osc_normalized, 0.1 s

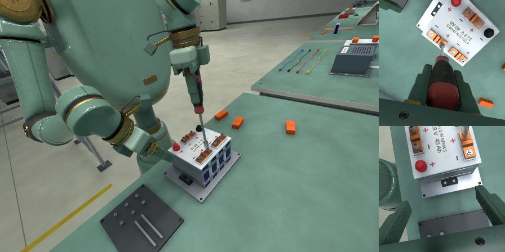R 346 -170 199, 1 50 -86, 100 -1 0, 94. L 402 -39 318, 8 0 -100, -44 90 -4, 29. Base. Camera 680 -335 504, -61 55 -57, 73 66 -15

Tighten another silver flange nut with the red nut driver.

[0.000, 0.000, 0.000, 0.000, 0.000, 0.000, -0.71, -0.010, 0.001, -0.007, -0.024, -0.010, 0.272, 0.64, 0.000, 0.000, 0.000]
